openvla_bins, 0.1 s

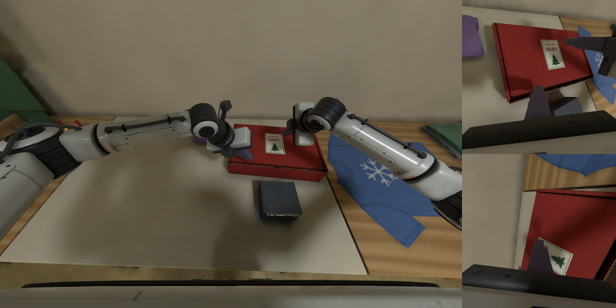R 226 -87 622, 1 2 100, -1 100 -2, 0. L 64 9 558, 48 32 81, 87 -11 -47, 0. Base. Head 0 50. Camera 549, 0 -64 -77

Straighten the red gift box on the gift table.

122 121 134 124 128 128 0 130 132 126 128 128 128 0 128 128 128 128 128
